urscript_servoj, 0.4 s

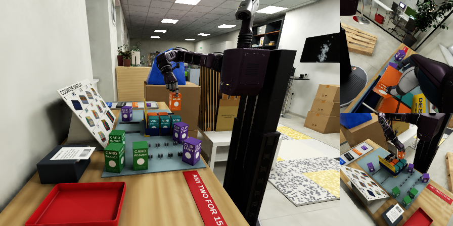R joints 103 49 -105 116 126 -56 -36, 372 -66 222, -21 -2 -98, -5 100 -1, 31, tips 13 9 104, 13 68 106, 5 38 53, -8 35 48, -18 34 43. Torso joints 755. Base. Camera 583 772 386, -21 -93 -30, -98 21 4
servoj([1.8036, 0.8622, -1.8385, 2.0177, 2.2068, -0.9802, -0.6208])
rq_move(156)
set_thumb([0.013, 0.009, 0.104])
set_index([0.013, 0.068, 0.106])
set_middle([0.005, 0.038, 0.053])
set_ring([-0.008, 0.035, 0.048])
set_little([-0.018, 0.034, 0.043])
set_torso([0.755])
set_base([0.000, 0.000, 0.0000])

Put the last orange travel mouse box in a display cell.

servoj([1.7330, 0.9443, -1.8952, 2.0266, 2.1351, -0.9326, -0.6655])
rq_move(204)
set_thumb([0.013, 0.025, 0.102])
set_index([0.014, 0.051, 0.103])
set_middle([0.005, 0.038, 0.052])
set_ring([-0.008, 0.035, 0.047])
set_torso([0.753])
